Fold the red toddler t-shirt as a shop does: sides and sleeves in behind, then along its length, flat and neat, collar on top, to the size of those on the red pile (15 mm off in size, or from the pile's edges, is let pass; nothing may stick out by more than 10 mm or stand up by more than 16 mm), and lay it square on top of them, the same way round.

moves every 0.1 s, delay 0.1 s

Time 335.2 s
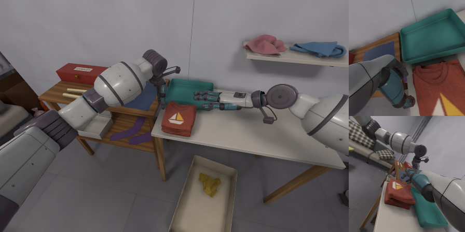C546 R546616361470594518420465549035t572628592i538677619m506689626e655572253 L482632402506593463514463408070t521487653i530397654m506397654e403589316 E506546

L491468501
L493467501e495483506
L494471501
L496477501
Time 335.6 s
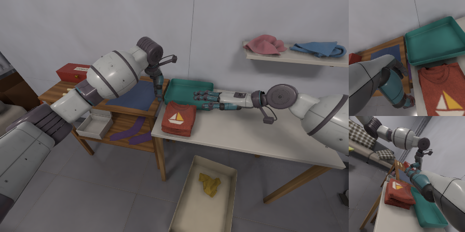C546 R546616361470594518420465549035t572628592i538677619m506689626e655572253 L479619402506593463514463408070t521487653i530397654m506397654e400584317 E506546

L498485500
L499491500
L499496501
hold
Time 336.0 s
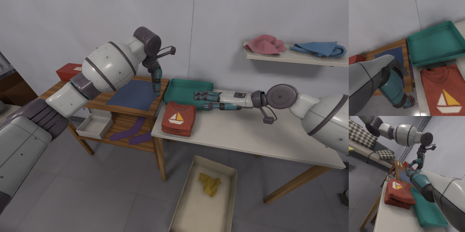C546 R546616361470594518420465549035t572628592i538677619m506689626e655572253 L477612402506593463514463408070t521487653i530397654m506397654e400580319 E506546

L500500500
hold
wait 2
L503501500501502500500t501494500i500504500m500503500
L506503500503504500500t501491500i500507500m500507500
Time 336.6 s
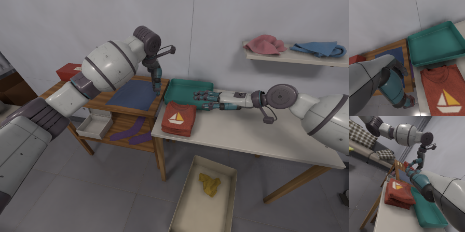C546 R546616361470594518420466549035t572628592i538677619m506689626e655572253 L477612403506593463514463408070t521487653i530397654m506397654e400580319 E506546

L509505500505506500500t500488500i500510500m500510500
L510507500506508500500t500489500i500511500m500511500
L511508500507509500500t500490500i500511500m500511500
L512510500508510500500t500491500i500511500m500511500
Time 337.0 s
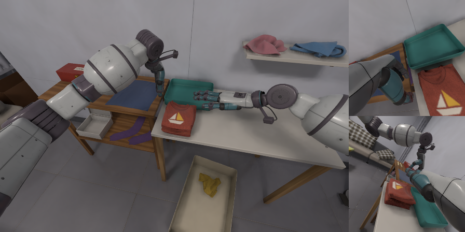C546 R546616361470594518420465549035t572628592i538677619m506689625e655572253 L481614403502595470504470405045t521474653i530409654m506409654e400582318 E506546

L513511500509511500500t500491500i500511500m500511500
L513512500509511499500t500491500i500511500m500511500
L513512500509511499500t500490500i500510500m500510500
L514514500509512499500t500492500i500505500m500505500
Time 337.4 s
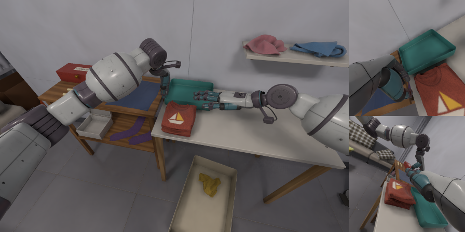C546 R546616361470594518420465549035t572628592i538677619m506689626e655572253 L486618404498598482489482402020t522463653i530423655m506423655e398585316 E506546

L515515501508512498500t500497500i500503500m500503500e495508493
L514516501508512497500t500501500e494508493
L511516501508511497500t500497499i500504499m500503499
L508518500507510498500t500499500i500501500m500501500
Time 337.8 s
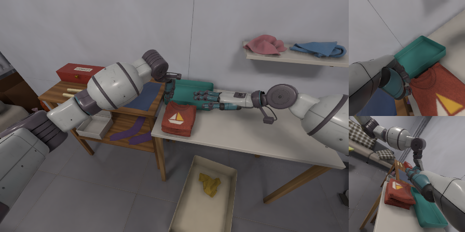C546 R546617361470594518420465549035t572628592i538677619m506689626e655572253 L492625405498600494472494404011t522459653i530427655m506427655e396588313 E506546

L504517501505507498500t500498500i500501500
L501519500t500495499i500503499m500502500
L500518500t500499500i500499500m500499500
L500515500m500499500
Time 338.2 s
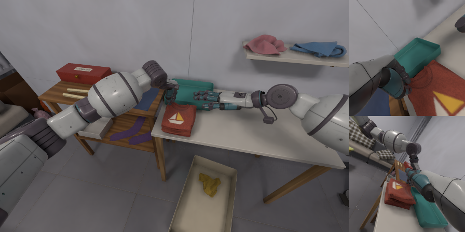C546 R546616361470594518420465549035t572628592i538677619m506689626e655572253 L494632405500600500464500407004t522454653i530431654m506429654e395593310 E506546

L500509499
hold
L500499500
hold
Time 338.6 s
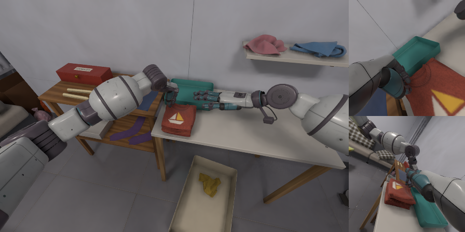C546 R546616361470594518420465549035t572628592i538677619m506689626e655572253 L494635405500600500464500407007t522455653i530428654m506428654e395595309 E506546

hold
L500503500
L500505500
hold
hold
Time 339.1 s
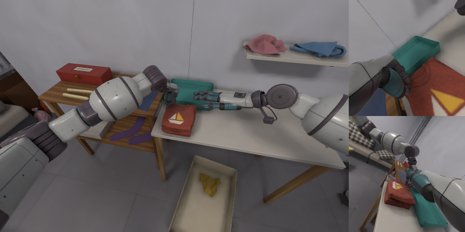C546 R546616361470594518420466549035t572628592i538677619m506689626e655572253 L494637405500600500464500407007t522455653i530428654m506428654e395595309 E506546

hold
L500502500
L500505500
hold
Lt500501500
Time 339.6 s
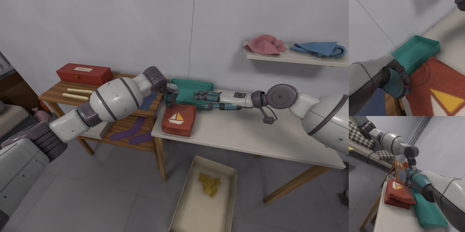C546 R546616361470594518420466549035t572628592i538677619m506689626e655572253 L494638405500600500464500407007t522455653i530428654m506428654e395595309 E506546

hold
hold
Lt500502501
hold
L500501500
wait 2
L500503500t499501500
L501504500
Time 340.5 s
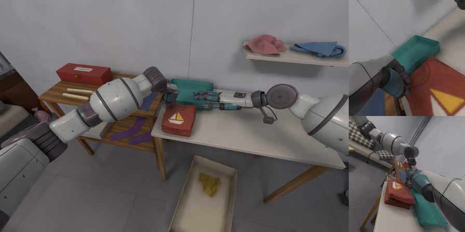C546 R546616361470594518420465549035t572628592i538677619m506689626e655572253 L494638405500600500464500407008t521456653i530428654m506428654e395596309 E506546

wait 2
Li500499501
hold
Lt500502500
L500504500
L499505500t501502501
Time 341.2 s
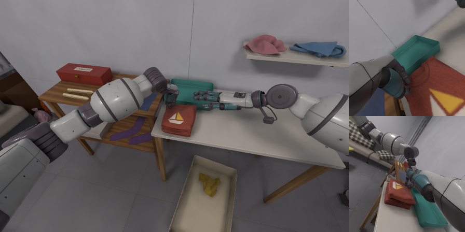C546 R546616361470594518420465549035t572628592i538677619m506689626e655572253 L494638405500600500464500407008t521456653i530428655m506428654e395596309 E506546

L500505500
L500505500i500498500
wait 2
L500502500t501505500i500495500m500497500
L500499500t501506500i500494500
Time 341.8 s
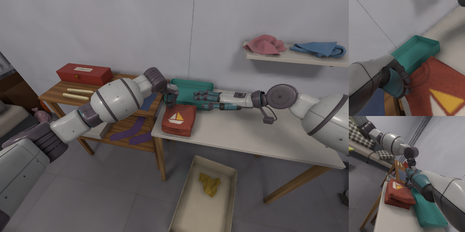C546 R546616362470594518420465549035t572628592i538677619m506689626e655572253 L494638405500600500464500407008t521456653i530428654m506428654e395596309 E506546

L500494500i500494500
L500488500
L500483499t500503500i500500501e497490504
L501481498500501500500t500497500i500501500m500501500
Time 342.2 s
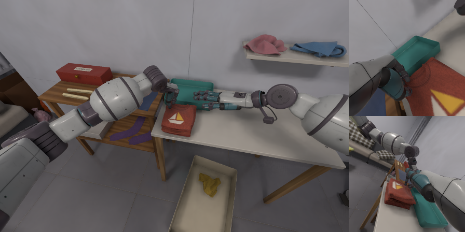C546 R546616361470594518420466549035t572628592i538677619m506689626e655572253 L494636405500600500464500407017t522461653i530422654m506425654e395595309 E506546

L503483493500504500500t500491498i500504499m500502499
L506487486500506500500t501486497i500506498m500504499
L508490483500507500500t499500500i500500501m501500500
L508492482500508500500t499505502i500499501m500498501
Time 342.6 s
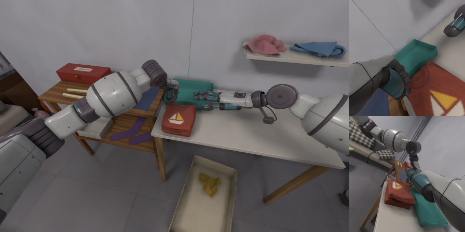C546 R546617361470594518420465549035t572628592i538677619m506689626e655572253 L495629402500600500460500409007t522454652i530426654m506427654e393592310 E506546

L508495482499509500500t499507502
L508498482499509500500
L509500480499509500500
L509501479500509500500
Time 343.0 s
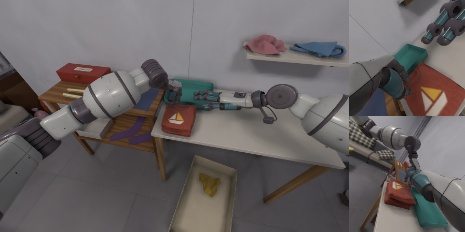C546 R546616361470594518420465549035t572628592i538677619m506689626e655572253 L499627394500600500449500414013t521459653i530425655m506425655e391592309 E506546

L509501480500509499500
L509503481499509499500
L507506484499508500500
L506509488499506500500e497501498
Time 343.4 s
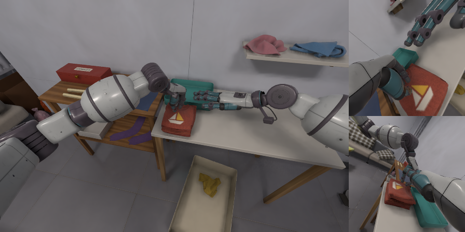C546 R546616361470594518420465549035t572628592i538677619m506689626e655572253 L503627386500600500438500422014t521459653i530425655m506425655e390593307 E506546

L504507493
hold
hold
hold
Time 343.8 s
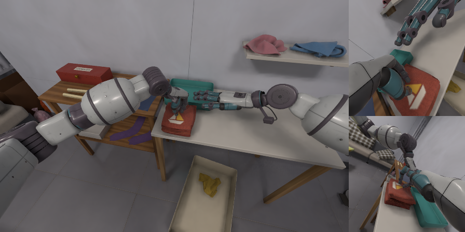C546 R546616361470594518420465549035t572628592i538677619m506689626e655572253 L505630382500600500434500425014t521459653i530425655m506425655e389593307 E506546

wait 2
L500505500
L500510500
L500513500
L500511500
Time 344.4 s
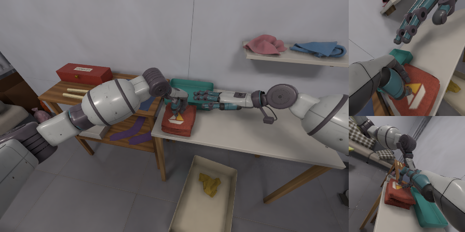C546 R546616361470594518420465549035t572628592i538677619m506689625e655572253 L504632382500600499434500425014t521459653i530425655m506425655e389594306 E506546

L500511500
L500510500
L500508500
L500506500
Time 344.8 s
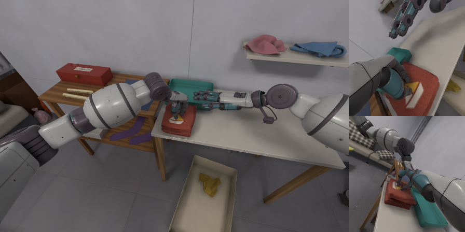C546 R546616361470594518420466549035t572628592i538677619m506689626e655572253 L504636382500600499434500425013t521459653i530425655m506425655e389596305 E506546

hold
Lt500501500
hold
Lm500499500
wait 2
L500503500i500499500
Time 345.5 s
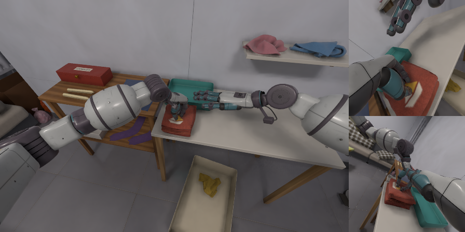C546 R546616361470594518420465549035t572628592i538677619m506689626e655572253 L504637383500600500434500425013t521459653i530425655m506425654e389596305 E506546

L500504500
hold
Lm501499501
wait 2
Lt500501500i501499501
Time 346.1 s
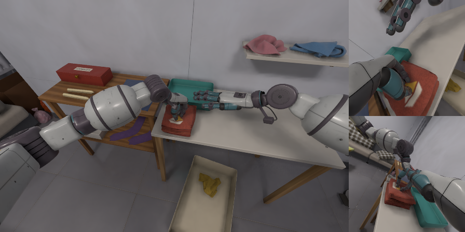C546 R546616361470594518420465549035t572628592i538677619m506689626e655572253 L504638383500600500434500425013t521459653i530425654m507425655e389597305 E506546

L500503500m499498500
L500505500
Lt501502500
Li500498500
Lm500499501
hold
Lt500501501
Li499498501
hold
L500501500
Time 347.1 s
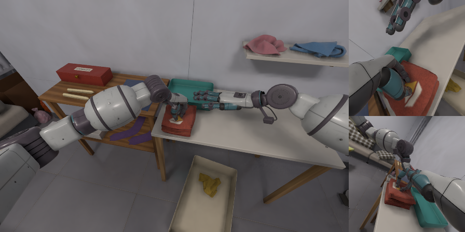C546 R546616361470594518420465549035t572628592i538677619m506689626e655572253 L504638383500600500434500425014t521459653i530425655m506425654e389597305 E506546

L500497500
L500490500i500498500m500499501
L500484500
R500500500 L499478501501499500500i501499500
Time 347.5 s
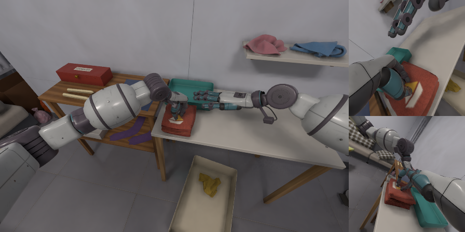C546 R546616361470594518420466549035t572628592i538677619m506689626e655572253 L504635382500600500434500425016t521460653i529424655m506424655e389596305 E506546

L498477502501498500500t500499500i501501500m500501499e498488506
L499485502
hold
hold
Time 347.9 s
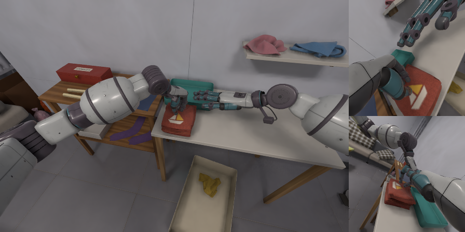C546 R546616362470594518420465549035t572628592i538677619m506689626e655572253 L504628383500600501435501424014t521459654i530424655m506425654e389592307 E506546

hold
L498497503499497501500t500501500i500499500m500499500
L497495506498494501500t500505500i500496500m500495500
L496493510497492501500t500508500i500492500m500492500
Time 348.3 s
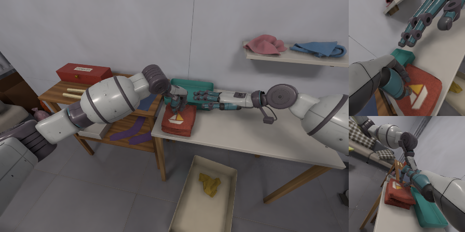C546 R546616361470594518420466549035t572628592i538677619m506689626e655572253 L504627384499600500437499422015t521460654i530424655m506424654e389592307 E506546

L496494511497491502500t500511500i500490500m500490500
L496492512497490502500t500511500i500489500m500489500
L495492513496489502500t500511500i500489500m500489500
L494492515496487503500t500511500i499489500m500489500
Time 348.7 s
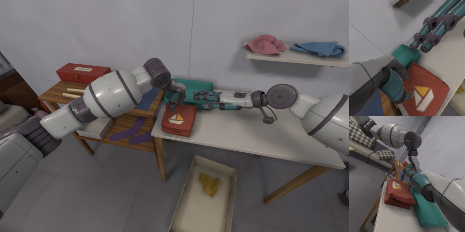C546 R546616361470594518420466549035t572628592i538677619m506689626e655572253 L502624388498600494449494414040t521472654i530412655m506411654e392591310 E506546

L494493516495486503500t500512500i499489500m500489500
L495494517495486503500t500510500i500491500m500491500
L495495519495485503500i500494500m500494500
L496497519495485503500
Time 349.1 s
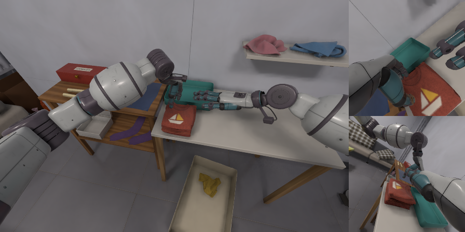C546 R546616361470594518420466549035t572628592i538677619m506689625e655572253 L499622395497599486467486407066t521485654i530399655m506398654e398588314 E506546

L496498520494485502500
L496500523493485501500
L495502525493485501500e521490512
L496502524493486501500
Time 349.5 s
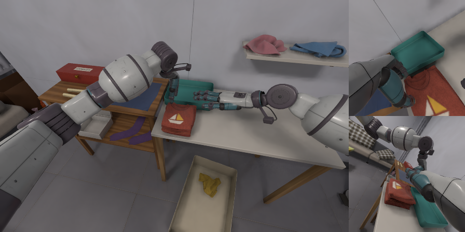C546 R546616361470594518420466549035t572628592i538677619m506689626e655572253 L497621403499597475489475404069t521487654i530397655m506397654e406586319 E506546

L497502522493486501500
L498503517493487501500
L499504512494488501500
L500508506497492501500
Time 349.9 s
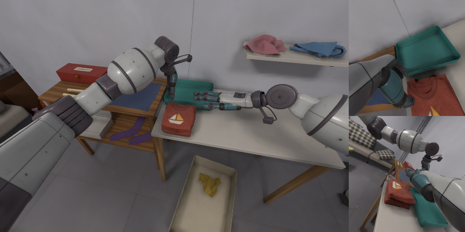C546 R546617361470594518420466549035t572628592i538677619m506689626e655572253 L496622411504594465508465407069t521487654i530397655m506397654e416582324 E506546

L500512502499496501500
L500517500
L501522500
L502523499500500500500
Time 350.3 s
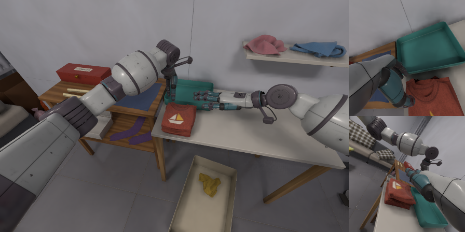C546 R546617362470594518420466549035t572628592i538677619m506689625e655572253 L496628412505593463514462408069t521487654i530397655m506397654e419583324 E506546

L503519499
L502511499
hold
hold
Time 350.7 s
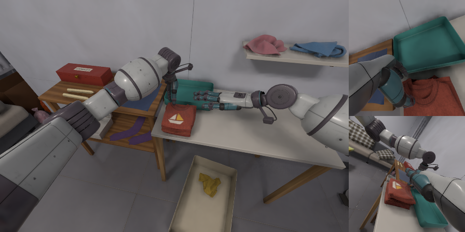C546 R546617361470594518420466549035t572628592i538677619m506689626e655572253 L497635412505593463514462408069t521487654i530397655m506397654e420587323 E506546

hold
hold
L503501497
L506501494
L506501492
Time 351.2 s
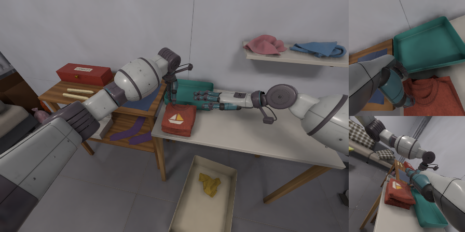C546 R546617361470594518420466549035t572628592i538677619m506689626e655572253 L497635411506593463514462408069t521487654i530397655m506397654e420587323 E506546

L503501491e495501499
L501502491
L500502492
L500502493
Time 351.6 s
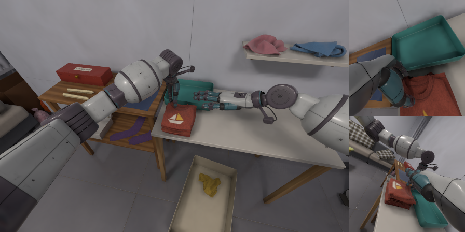C546 R546617361470594518420465549035t572628592i538677619m506689626e655572253 L499635408505593463514463408069t521487654i530397655m506397654e418588322 E506546

L499502494
L499502495
L499501495
hold
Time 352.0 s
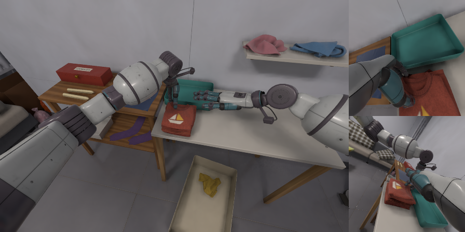C546 R546616361470594518420465549035t572628592i538677619m506689626e655572253 L499636405506593463514463408070t521487654i530397655m506396654e417589321 E506546

hold
L500500501
L500498502
L500497504
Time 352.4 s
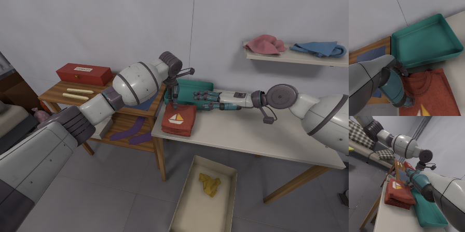C546 R546616361470594518420465549035t572628592i538677619m506689626e655572253 L499636404505593463514463408070t521487654i530396655m506396654e416589321 E506546

L499496507
L498495510
L498495511
L497496511
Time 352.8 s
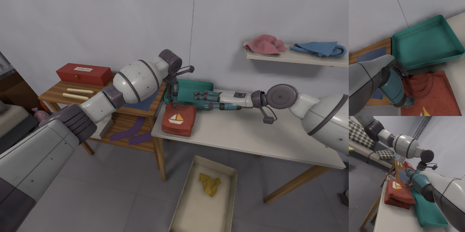C546 R546616361470594518420466549035t572628592i538677619m506689626e655572253 L498634407505593463514462408070t521487654i530397655m506397654e418588322 E506546

L497497509
L498498506
hold
hold
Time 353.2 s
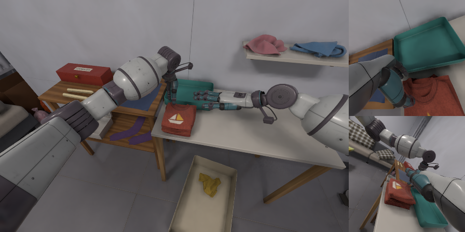C546 R546616361470594518420466549035t572628592i538677619m506689626e655572253 L497633411506593463514462408070t521487654i530397655m506397654e419586323 E506546

hold
L503502495
L507505491
L507506489
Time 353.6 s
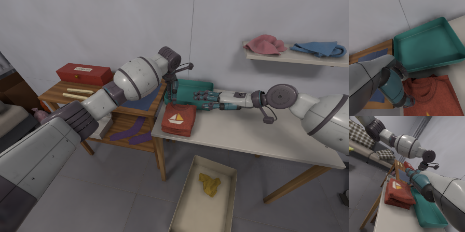C546 R546616361470594518420466549035t572628592i538677619m506689626e655572253 L498633410506593463514462408070t521487654i530397655m506397654e419586323 E506546

L505505490
L502504491
L500504492
L499503493
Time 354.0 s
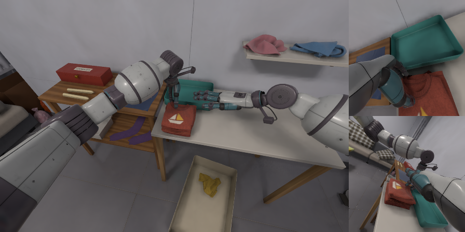C546 R546616361470594518420465549035t572628592i538677619m506689626e655572253 L500636406505593463514463408070t521487654i530397655m506397654e418589321 E506546

L499502493
L499502495e495499499
L499502496
hold
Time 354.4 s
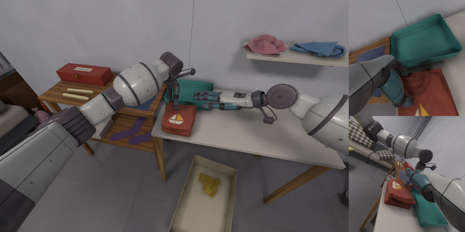C546 R546616361470594518420465549035t572628592i538677619m506689626e655572253 L499636404505593464514463408070t521487654i530397655m506396654e416590320 E506546

hold
L499501501
L499499503
L499498506m500500501
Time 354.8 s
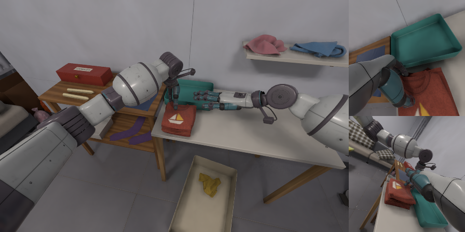C546 R546616361470594518420465549035t572628592i538677619m506689626e655572253 L499636403505593463514463408069t521487654i530397655m506397654e416589320 E506546

L499496509
L497495512
L496494513
L494491512
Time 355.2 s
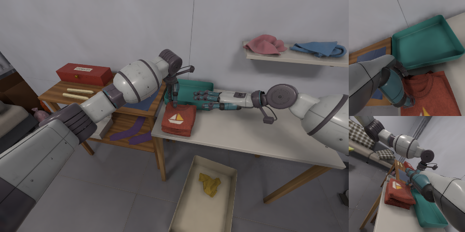C546 R546616361470594518420466549035t572628592i538677619m506689626e655572253 L498634407505593463514462408070t521487654i530397655m506397655e418588322 E506546

L494490509
L495493505
hold
hold
